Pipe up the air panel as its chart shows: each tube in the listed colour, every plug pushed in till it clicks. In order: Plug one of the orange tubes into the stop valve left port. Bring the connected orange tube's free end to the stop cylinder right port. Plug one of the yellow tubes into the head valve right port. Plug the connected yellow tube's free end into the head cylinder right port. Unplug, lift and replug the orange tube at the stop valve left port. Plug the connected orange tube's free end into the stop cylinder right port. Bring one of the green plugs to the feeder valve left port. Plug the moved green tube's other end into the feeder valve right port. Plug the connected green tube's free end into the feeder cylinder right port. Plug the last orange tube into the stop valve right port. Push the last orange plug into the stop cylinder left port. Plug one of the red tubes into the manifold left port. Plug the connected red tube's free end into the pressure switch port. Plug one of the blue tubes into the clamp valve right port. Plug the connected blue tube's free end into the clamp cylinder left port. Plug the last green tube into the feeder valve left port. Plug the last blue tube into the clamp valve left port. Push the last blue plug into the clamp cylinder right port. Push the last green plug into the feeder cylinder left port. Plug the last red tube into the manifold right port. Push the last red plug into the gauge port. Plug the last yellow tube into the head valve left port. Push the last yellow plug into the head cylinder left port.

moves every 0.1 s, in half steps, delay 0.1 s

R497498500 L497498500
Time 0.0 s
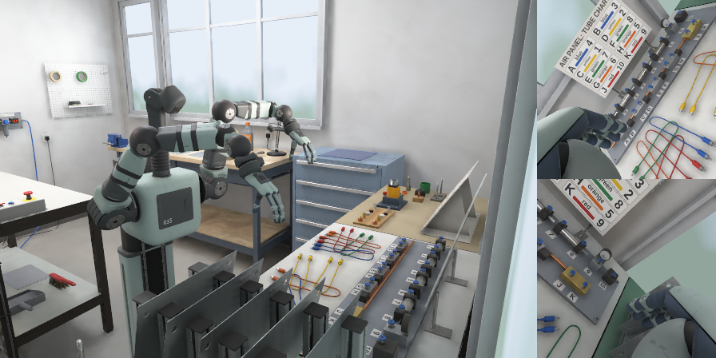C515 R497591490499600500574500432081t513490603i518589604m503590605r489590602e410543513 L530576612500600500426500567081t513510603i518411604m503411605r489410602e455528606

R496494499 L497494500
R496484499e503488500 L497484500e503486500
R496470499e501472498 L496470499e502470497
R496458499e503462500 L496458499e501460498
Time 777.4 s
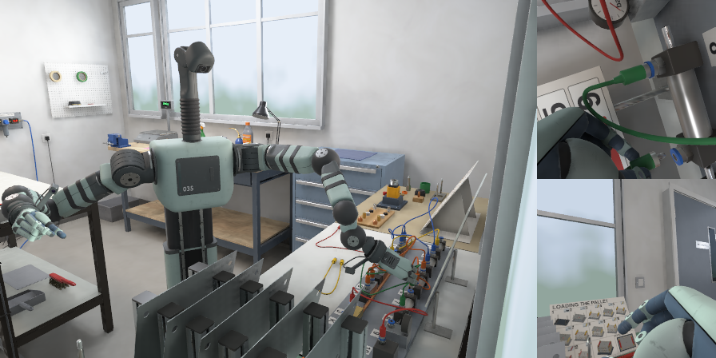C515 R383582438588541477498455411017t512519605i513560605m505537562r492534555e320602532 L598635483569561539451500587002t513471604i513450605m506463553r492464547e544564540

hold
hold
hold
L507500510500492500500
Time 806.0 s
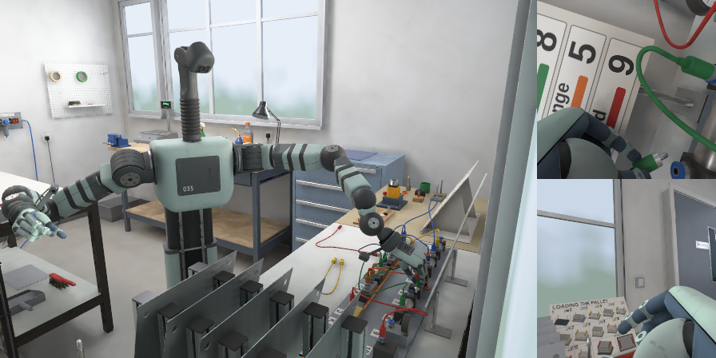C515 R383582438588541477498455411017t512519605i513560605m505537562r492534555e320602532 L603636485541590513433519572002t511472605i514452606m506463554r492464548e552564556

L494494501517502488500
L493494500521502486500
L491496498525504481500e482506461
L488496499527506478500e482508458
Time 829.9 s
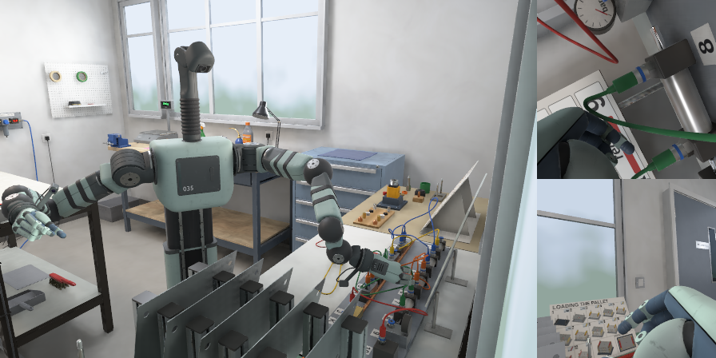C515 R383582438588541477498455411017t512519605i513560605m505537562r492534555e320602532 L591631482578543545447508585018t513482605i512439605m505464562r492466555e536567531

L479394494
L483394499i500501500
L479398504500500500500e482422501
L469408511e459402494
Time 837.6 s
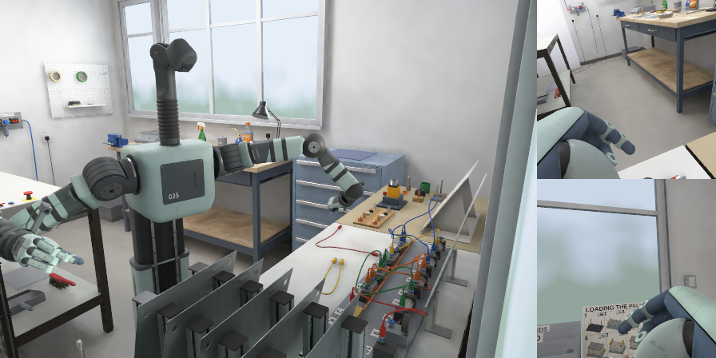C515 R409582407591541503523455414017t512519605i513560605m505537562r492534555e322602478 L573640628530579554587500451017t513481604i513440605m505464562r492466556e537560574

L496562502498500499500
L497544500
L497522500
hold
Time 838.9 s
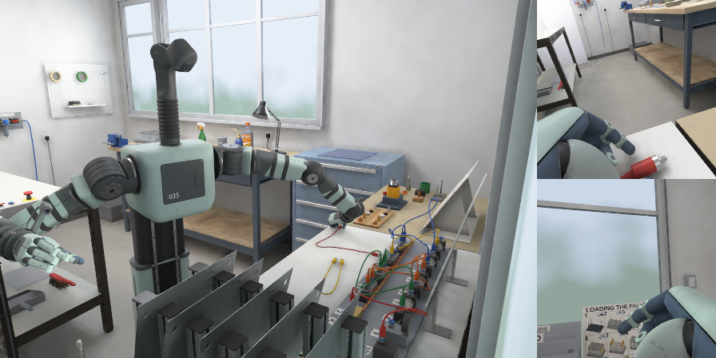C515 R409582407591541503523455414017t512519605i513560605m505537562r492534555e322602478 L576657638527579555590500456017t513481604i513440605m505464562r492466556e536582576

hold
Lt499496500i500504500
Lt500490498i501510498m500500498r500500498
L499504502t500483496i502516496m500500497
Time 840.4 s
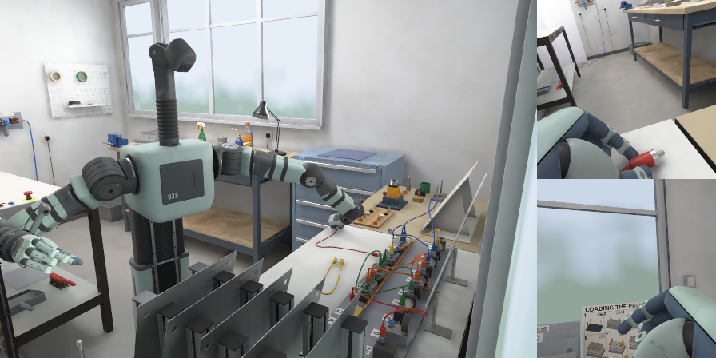C515 R409582406591541503523455414017t512519605i513560605m505537562r492534555e322602478 L576658638528579555590500456002t515471604i513450604m506462553r492466548e536584576

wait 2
L501492496
L500474490t499488496i502511496r500499499
L501446486t499491497i501509497
L500424477t500496499i501505499
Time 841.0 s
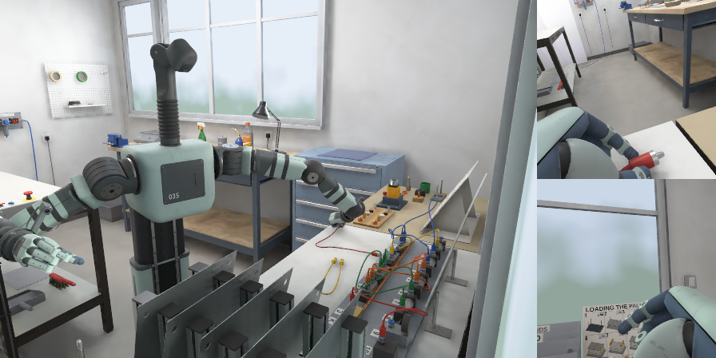C515 R410582407591541503523455414017t512519605i513560605m505537562r492534555e322602478 L576654636527579555590500456002t514471604i513450604m506462553r492465547e537581575

L497408468501504498500t500498499i501503499
L498400460503508500500t500497499i501504499
L500398457502510501500t501494498i501506498e487402480
L500400454500512500500t501492498i501507498e483404477
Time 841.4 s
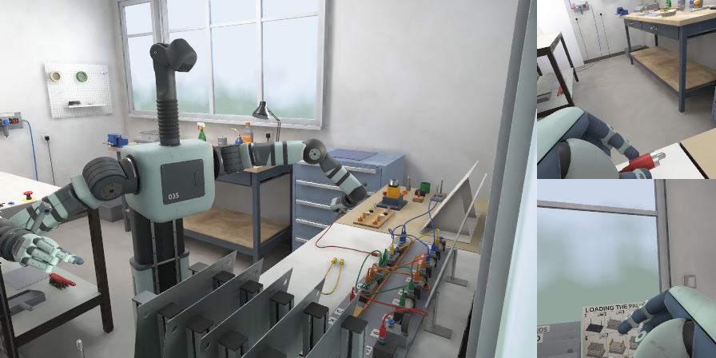C515 R409582407591541503523455414017t512519605i513560605m505537562r492534555e322602478 L576632627530579553587500451004t513472604i514449604m506462553r492464547e537556573

L500402454500514500500t501494498i501505498
L498404453502514501500t500497499i500503499e471420468
L498402453502514501500e466424459
L500402454500514500500t501496499i500504499m500501501r500500501e462430461
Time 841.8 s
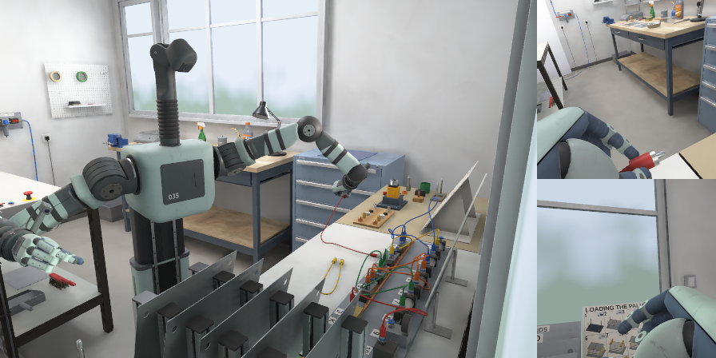C515 R409582407591541503523455414017t512519605i513560605m505537562r492534555e322602478 L577613618535579550582500443004t513472604i514449604m506462553r492464547e532541569

L499402459500514500500e458434460
L500400464500514500500e454440458
L499398469500514500500
L498398473500514500500
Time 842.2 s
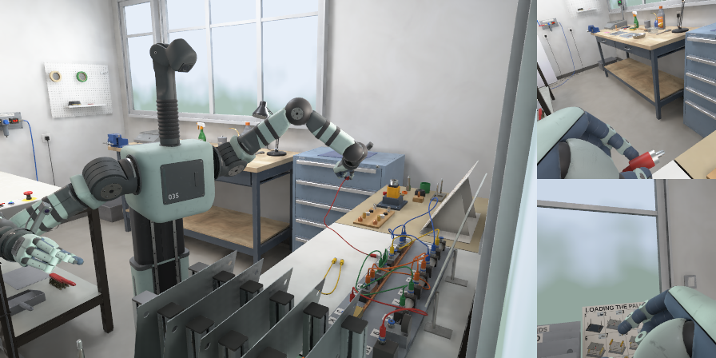C515 R409582407591541503523455414017t512519605i513560605m505537562r492534555e322602478 L577591609540579546575500434003t514472604i513449604m506463554r492464548e523526561

L499396479500514500500
L499394484502514501500
L500394490502514501500
L500394493500514500500
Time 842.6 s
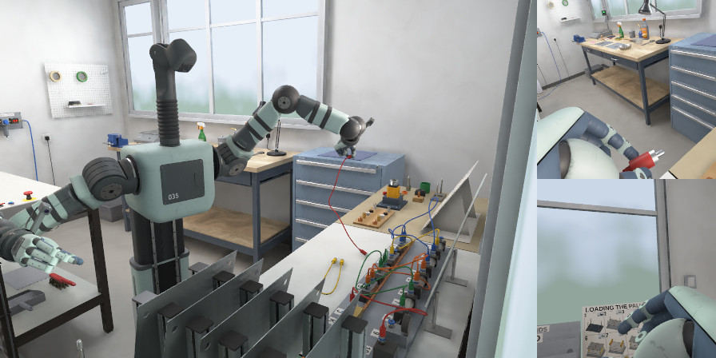C515 R409582407591541503523455414017t512519605i513560605m505537562r492534555e322602478 L577568604545579541567500426003t514472604i513449604m506463554r492464548e512516555

L501396498500514500500
L500402503500512500500
L499420504500510500500
L499442504500508500500
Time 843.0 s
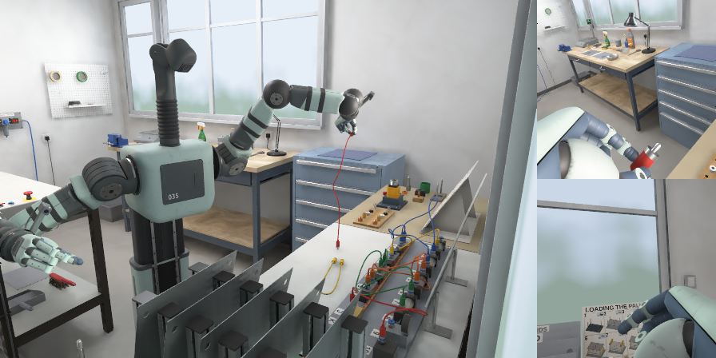C515 R409582407591541503523455414017t512519605i513560605m505537562r492534555e322602478 L577546603549579536560500420001t514471603i514451604m506463554r492464548e505511552

L500470503t499497499i500502499
L500492503t499496499i500503499
L500500503t498503502i499496502m500501509r500502508
Lt499502502i499497502
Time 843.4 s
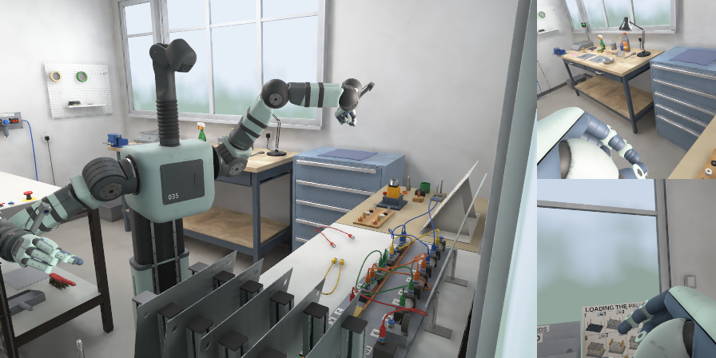C515 R409582406591541503523455414017t512519605i513560605m505537562r492534555e322602478 L577541603550579535558500418000t513467603i514453603m506463555r492465550e504511550

Lt499501502i499498502
Lt500497501i500503501r500500502
Lt500496500
Lt500495500i501506500
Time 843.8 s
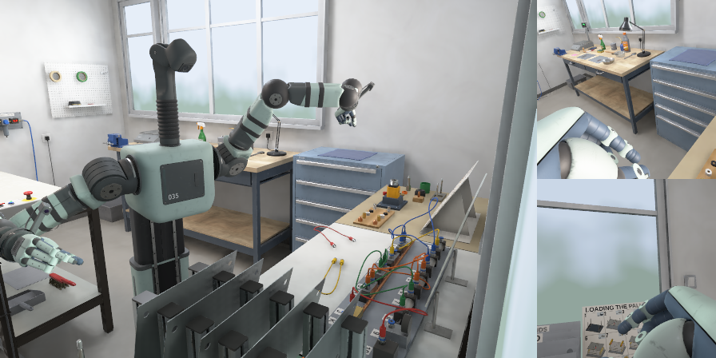C515 R409582407591541503523455414017t512519605i513560605m505537562r492534555e322602478 L577541603550579535558500418000t513468605i513452606m506464562r492466556e504511550

Lt500498499
Lt501492497i502509497m500500499r500500499
Lt501486495i502515494m500500497r500500497
Lt501487496i502512495
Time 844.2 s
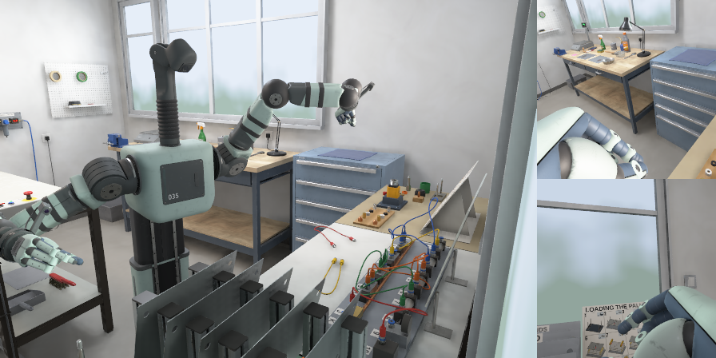C515 R409582407591541503523455414017t512519605i513560605m505537562r492534555e322602478 L577541603550579535558500418000t513465604i514456606m506464562r492466555e504511551

Lt501495499i501504499m500500497
Lt501496499m500500497r500500498
Lr500500498
Li501505498
Lr500499499
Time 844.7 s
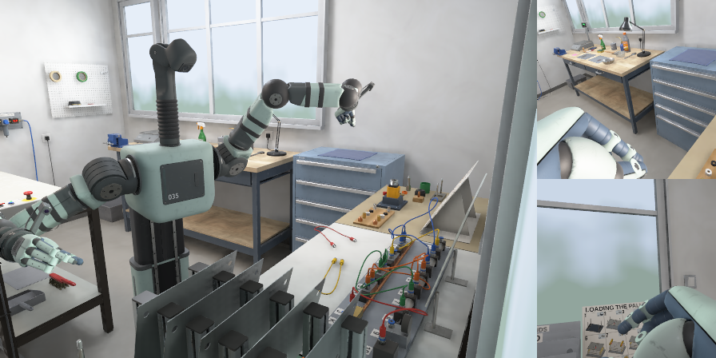C515 R409582407591541503523455414017t512519605i513560605m505537562r492534555e322602478 L577541603550579535558500418000t512464605i514455606m506464558r492466552e504511551

Lm500500501r500499500
hold
Lt500497498i500503499
Lt500505499i499496500m500500502r500501502
Lt500515500i499487501m500500503r500501504
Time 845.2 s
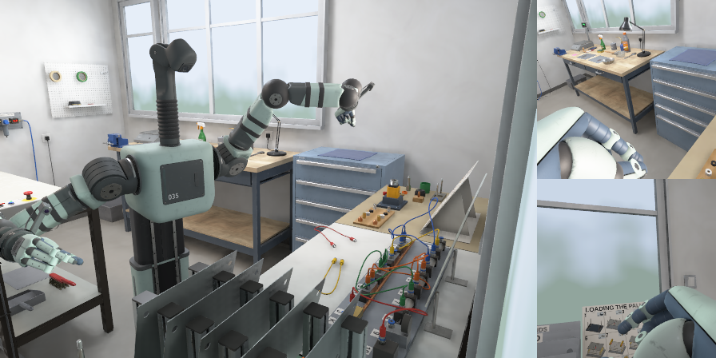C515 R409582407591541503523455414017t512519605i513560605m505537562r492534555e322602478 L577541603550579535558500418000t512464604i514455606m506464558r492465551e504511551

Lt500518500i499484500m500500504
Lt500514500i499488500
Lt500507500
Lt500502500
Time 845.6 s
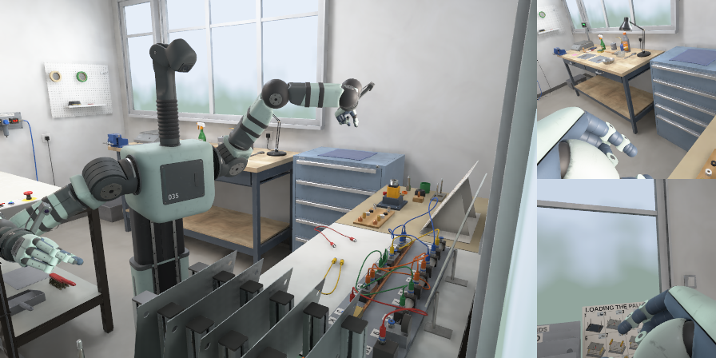C515 R409582407591541503523455414017t512519605i513560605m505537562r492534555e322602478 L577541603550579535558500418015t512480604i513441606m506464562r492466555e504511551

hold
hold
Lt501499500i500501499
L496510505500504500500
L491532506500516500500
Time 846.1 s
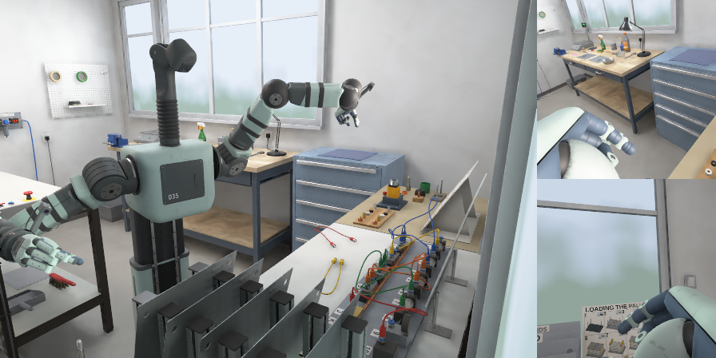C515 R409582406591541503523455414017t512519605i513560605m505537562r492534555e322602478 L577541603550579535557500418017t513482604i513440605m506464562r492466555e504511551

L485550506500526500500
L482562507500534500500
L482570507498538499500
L484574505498538499500e457474543
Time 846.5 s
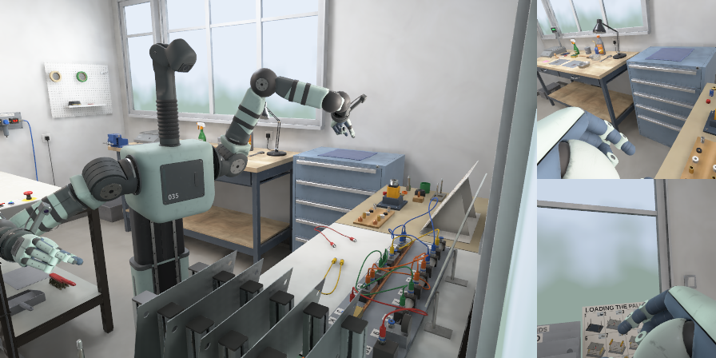C515 R409582407591541503523455414017t512519605i513560605m505537562r492534555e322602478 L574553603556579524539501408016t513481604i513441605m506464562r492466555e495503561

L485576503499538502500e464484518
L485576503499538502500e471490508
L484576505497538500500e481494505
L481574508497536500500e493496502
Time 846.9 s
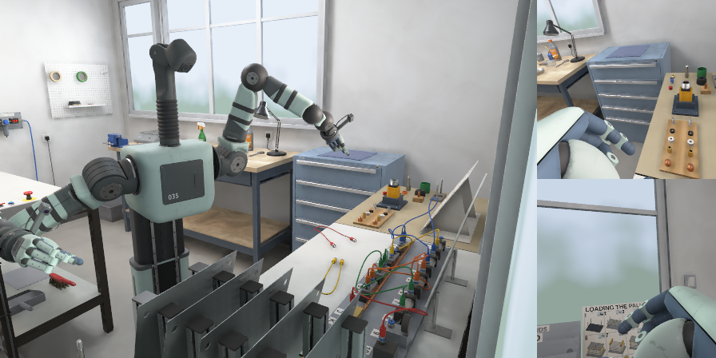C515 R409582406591541503523455414017t512519605i513560605m505537562r492534555e322602478 L571569603561579507511500401016t513481604i513441605m506464562r492466555e487498567

L481574508500536500500e506500502
L482574507500538500500e518506503
L485574506499538502500e528510506
L485574506498538499500e539514515
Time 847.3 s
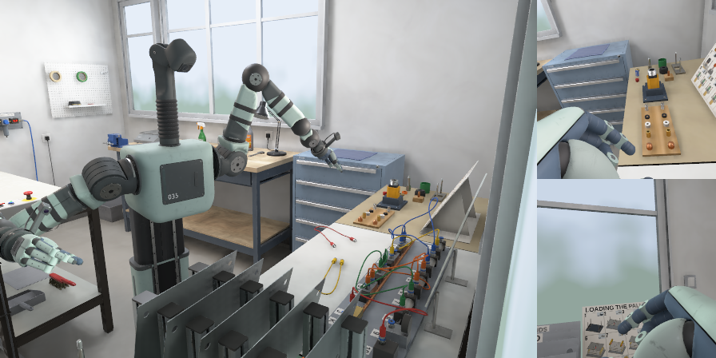C515 R409582407591541503523455414017t512519605i513560605m505537562r492534555e322602478 L568586603560579489483500402016t513481604i513441605m506464562r492466555e488499568

L485574506498536499500e548518529
L485572506500536500500e553524546
L487572507500538500500e556530565
L487572507498538499500e556540585
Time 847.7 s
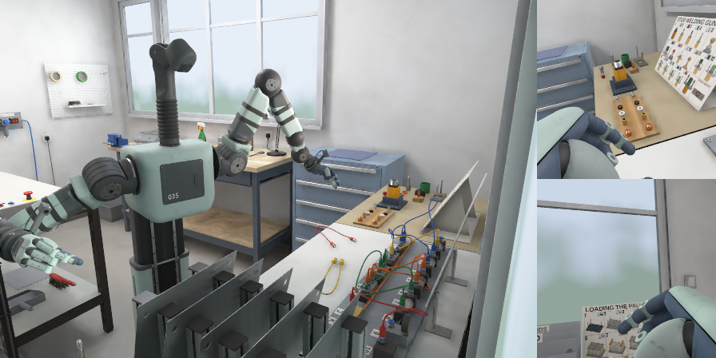C515 R409582406591541503523455414017t512519605i513560605m505537562r492534555e322602478 L564604604554579471453500412016t513481604i513441605m506464562r492466555e501505577

L488572506498538499500e554552597
L488574506500538500500e553566598
L486574505500538500500e553580588
L489572504498538499500e553590573
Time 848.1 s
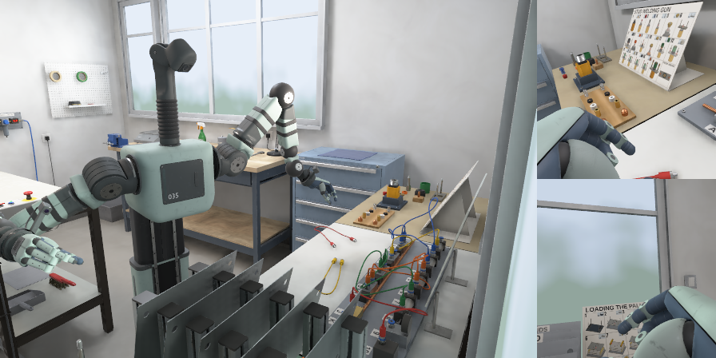C515 R409582407591541503523455414017t512519605i513560605m505537562r492534555e322602478 L561619604545579459432500426016t513481604i513441605m506464562r492466555e510514593

L490572503498538499500e552596557
L493572502500538497500e547600544
L495574504501538498500e539600535
L495574504500538500500e527594531
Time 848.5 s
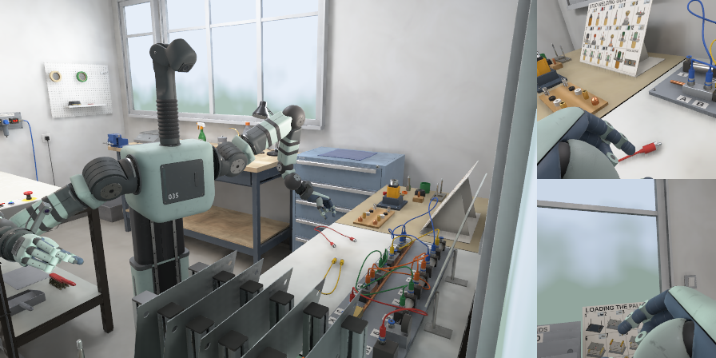C515 R409582407591541503523455414017t512519605i513560605m505537562r492534555e322602478 L559635604532579448414500449016t513481604i513441605m506464562r492466555e522534606

L496568502498534499500e512580534
L497556500498528499500
L499538502500520500500
L499518502500510500500
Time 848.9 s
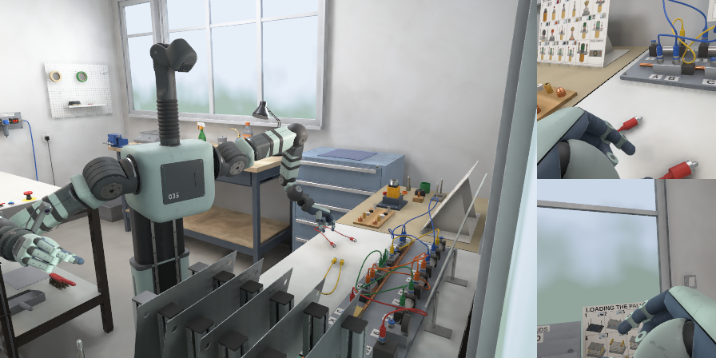C515 R409582407591541503523455414017t512519605i513560605m505537562r492534555e322602478 L558649604518579441404500470016t513481604i513441605m506464562r492466555e525552613

hold
hold
hold
L507504478t500498500i500501500
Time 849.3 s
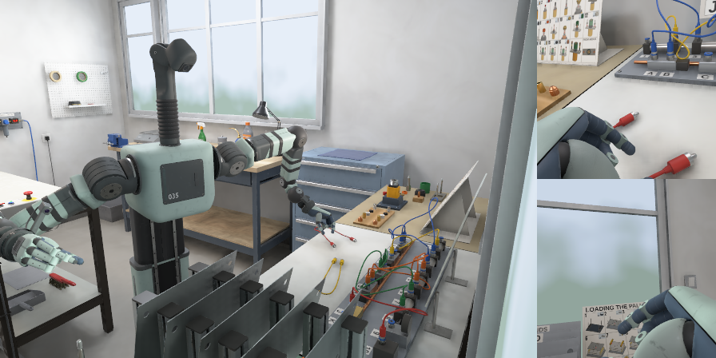C515 R409582407591541503523455414017t512519605i513560605m505537562r492534555e322602478 L558651604517579441404500473016t513481604i513441605m506464562r492466555e525554614

L514512455t500499500
L514524453500498500500t500494499i501505499m500500499r500500499e507506490
L511534463t500499500i500501500m499500500r500500501
L506532479t500499500
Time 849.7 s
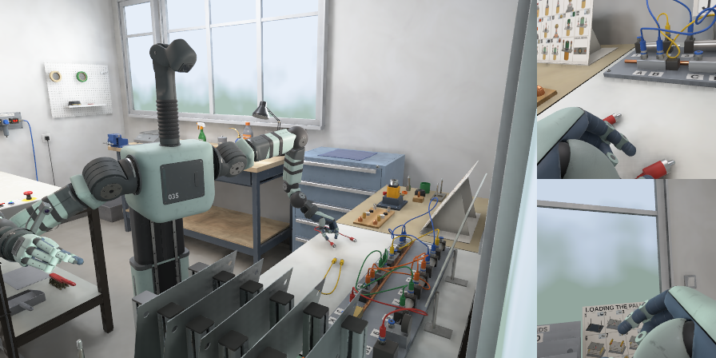C515 R409582407591541503523455414017t512519605i513560605m505537562r492534555e322602478 L561655596517579441404500472012t513478604i513443604m506464562r492466555e525555613

L502520494t500494499i500505499m500500499r500500499
L497510500502498501500t499500501i499501501m500499500r499500500
Lt500497500i500503500
L499500502500500500500t500492498i501508498m500500498r500500498
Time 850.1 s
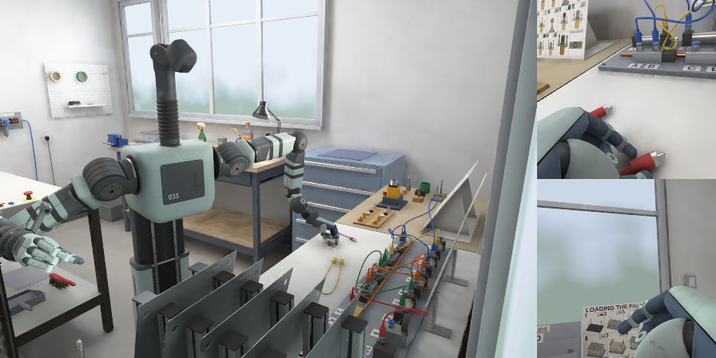C515 R409582407591541503523455414017t512519605i513560605m505537562r492534555e322602478 L561658594518579441404500471009t513475604i513445605m505463562r491466555e525558614

Lt499503500i499498500m500500501r501500500
Lt499505501i499496501
Lt499508502i499494502
L497500500t499506501r500500501
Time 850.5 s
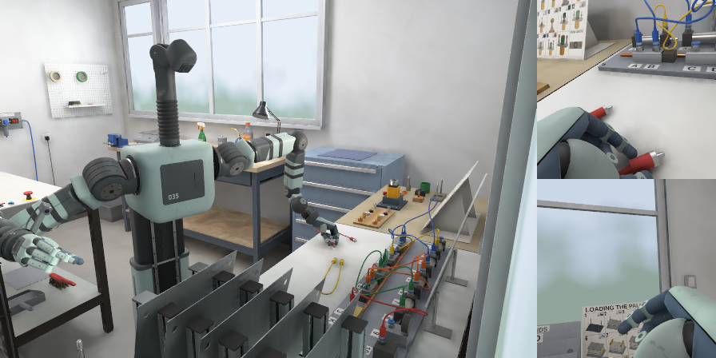C515 R409582407591541503523455414017t512519605i513560605m505537562r492534555e322602478 L561658594518579441404500471009t513476604i513445605m505463562r492466555e525559614

Lt499505501
Li500498500
Lt499502500
hold
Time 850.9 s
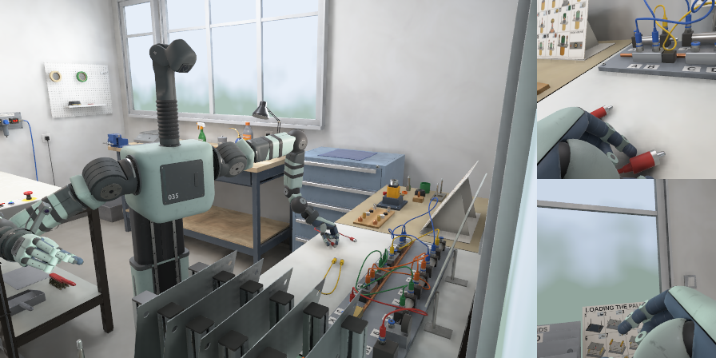C515 R409582407591541503523455414017t512519605i513560605m505537562r492534555e322602478 L561658594518579441404500471015t513480605i513443606m505463563r492466556e525559614

Lt498501500i499500500
Lt498500500
Li500501500
Li500502500
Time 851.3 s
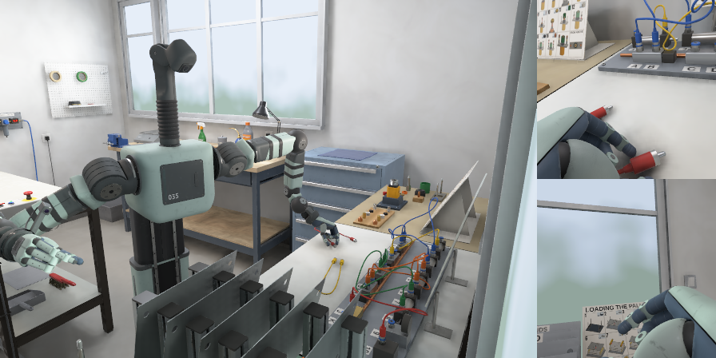C515 R409582407591541503523455414017t512519605i513560605m505537562r492534555e322602478 L561658594518579441404500471015t513480605i512443606m505463563r492466556e525559614

L500504503t499495500i500505500
L503510502t500494500i501507500
Li501507500
L499510502t499493499i501507499
Lt498494499i500508499
